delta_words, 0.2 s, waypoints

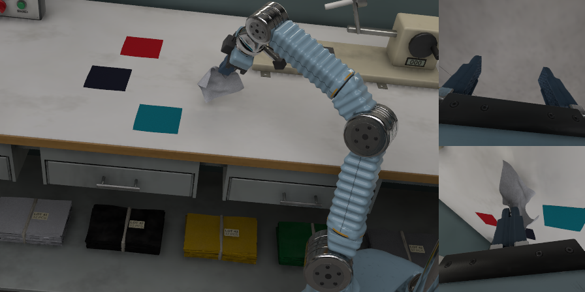R 101 793 1289, -30 83 46, -15 43 -89, 2. L 393 812 394, 0 100 0, 69 0 -72, 94. Camera 1768, 7 63 78, 99 -11 0

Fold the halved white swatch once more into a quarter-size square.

R right 2 down 18 near 22 tipaway 1 open 1 L right 0 tipaway 0
